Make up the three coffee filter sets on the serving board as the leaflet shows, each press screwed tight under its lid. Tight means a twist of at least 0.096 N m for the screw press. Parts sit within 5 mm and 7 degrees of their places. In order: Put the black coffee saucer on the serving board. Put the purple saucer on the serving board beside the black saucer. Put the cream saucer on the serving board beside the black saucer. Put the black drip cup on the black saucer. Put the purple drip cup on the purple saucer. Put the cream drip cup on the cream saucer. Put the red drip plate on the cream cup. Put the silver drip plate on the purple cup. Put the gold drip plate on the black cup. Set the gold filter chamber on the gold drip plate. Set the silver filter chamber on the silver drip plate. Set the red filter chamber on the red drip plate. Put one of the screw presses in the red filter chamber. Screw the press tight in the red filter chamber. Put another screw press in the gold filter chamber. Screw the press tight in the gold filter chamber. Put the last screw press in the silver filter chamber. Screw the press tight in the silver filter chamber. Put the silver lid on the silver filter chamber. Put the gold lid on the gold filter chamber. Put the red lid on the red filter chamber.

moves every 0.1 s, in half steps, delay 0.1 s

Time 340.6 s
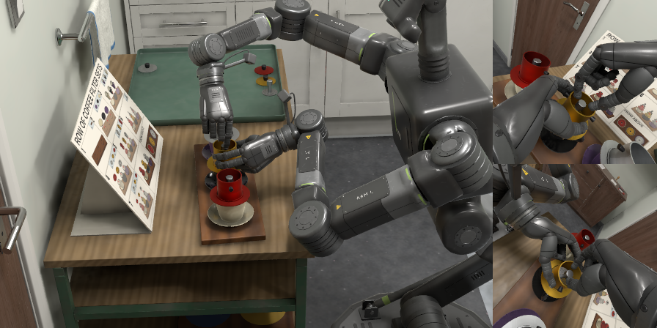C535 R482741626500600500548500412008t514531624i516564625m507543574r490540566l479539560e524696700 L483750625420541544549500587050t515487625i524422626m506421625r490457556l478458551e534752552

R504498498500380500500
R503498496503380501500
R501502497503390501500e466500398
R501508497503428501500
R500514500
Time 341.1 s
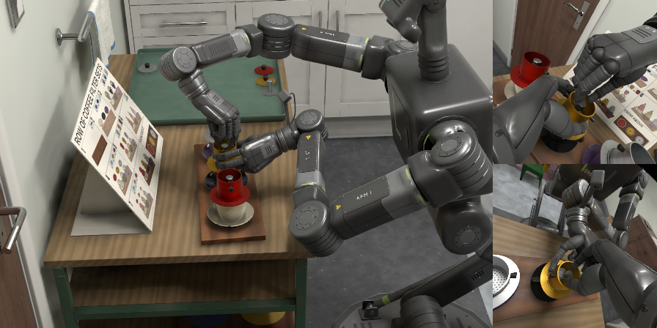C535 R482742625500600499596500474008t514531624i516564625m507543574r490540566l479539560e515697679 L483750625420541544549500587050t515487625i524422626m506421625r490457556l478458551e534752552

R500512500
R500506500503500501500
hold
Rt501499500
hold
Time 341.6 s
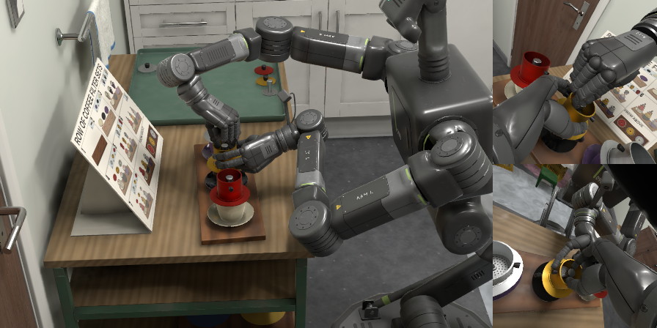C535 R482743625500600500597500475008t515531624i516564625m507543574r490540566l479539560e514698677 L483750625420541544549500587050t515487625i524422626m506421625r490457556l478458551e534752552

R504498498 Lt501470493
R506500499i499500500
Rt500504500i500496500
R504500498
R504500498t500502500i501496500
Ri500499500
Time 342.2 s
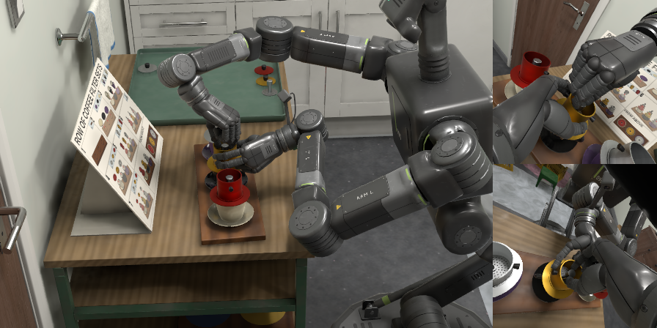C535 R483744625500600500597500474006t515532625i515561626m507543574r490540566l479539560e514698678 L483750625420541544549500587050t515487624i524422626m506421625r490457556l478458551e534752552

R504500498500528500500t501507498i501494498m500500499r500500499l500500499
R502498499500570500500t501513496i501490496m500500497r500500497l500500497e518500559
R503498501500604500500t501516495i502487495l501500497
R503498501500616500500i502488496m500500497r500500497e544494603
R503498501498620501500t504514496m500500497r500500497l501501497
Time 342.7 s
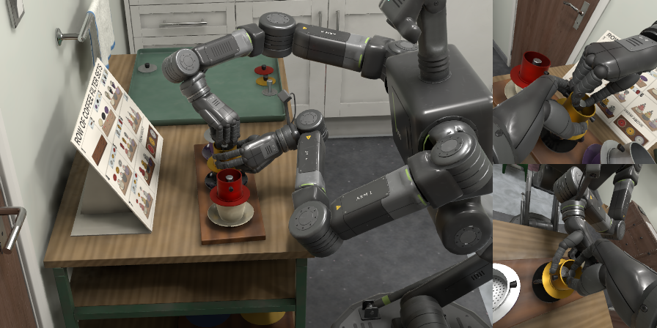C535 R483744625500600501575501434004t513532624i516560625m507544572r490540563l479539557e519698692 L483750625420541544549500587050t515487624i524422626m506421625r490457556l478458551e534752552

R502498499498620501500m500500497
R502498499498620501500m500500497r500500497e560478586
R504498498498616501500t505514496m500500497r500500497l500500498
R504498498498610501500e550444546
R504498498498596501500m500500497r499501498l500500498
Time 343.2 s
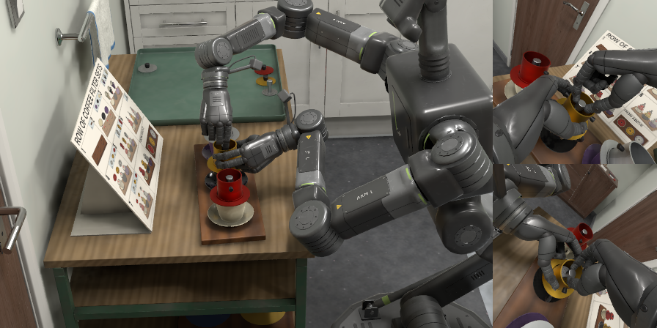C535 R482744626500600501487501401004t513533624i516560625m507544567r491540559l479540554e532691710 L483750625420541544549500587050t515487624i524422626m506421625r490457556l478458551e534752552

R503498496501586502500
R503498496501582502500t505513496m500500497r499501498l500501499
R504500498501582502500
R504500498500582500500e496478484
R504500498500590500500t506513496m500501499r500502499l500501499e480504479
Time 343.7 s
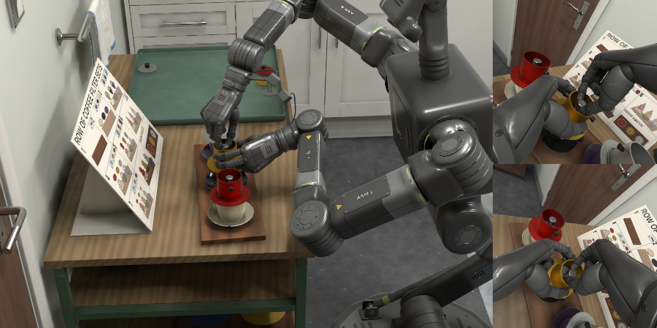C535 R482744626500600500426501433004t514533624i516560625m507544564r490541557l478541552e536680710 L483750625420541544549500587050t515487624i524422626m506421625r490457556l478458551e534752552

R503500496501602502500
R503500496501612502500
R503500496503616501500
R503500496503620501500
R504500498503622501500e456470388
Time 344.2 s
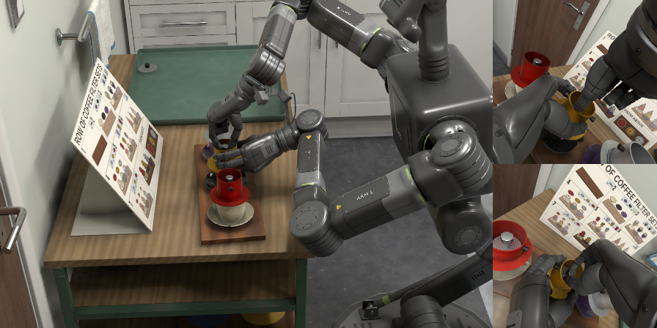C535 R483744626501600499401501513005t515533624i516560625m507545563r490543556l478542551e527677695 L483750625420541544549500587050t515487624i524422626m506421625r490457556l478458551e534752552

R504498498503622501500e464470387
R504498498503620501500
R504500498502620499500e475492398
R504500498502620499500e485488404
R504498498502620499500e489492413
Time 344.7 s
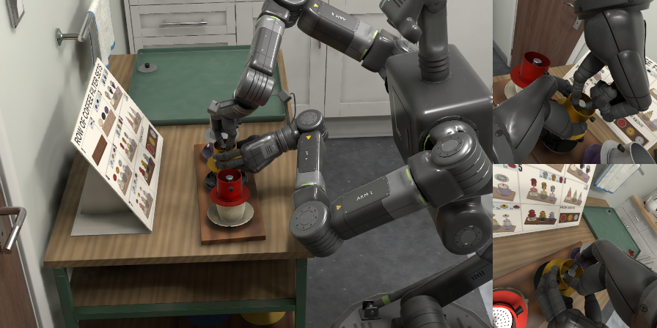C535 R483744626500600499465501594005t516533624i516560625m507545563r490543556l478542551e520673671 L483750625420541544549500587050t515487624i524422626m506421625r490457556l478458551e534752552

R503498496503620501500
R501498497502594499500
R501498497502550499500
R502498499500514500500
hold
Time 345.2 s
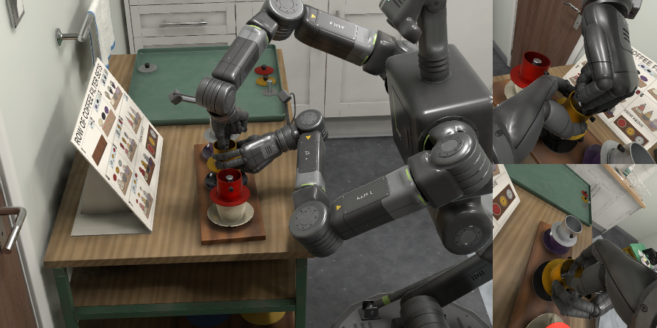C535 R483744626500600500526500597005t517533624i516560625m507545563r490543556l478542551e518676662 L482750625420541544549500587050t515487624i524422626m506421625r490457556l478458551e534752552

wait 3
R502500499
hold
hold
Rt501509497i501491497
R502496499t500503499i500497499
R499488498t500499500i500501500
R497478499500492500500
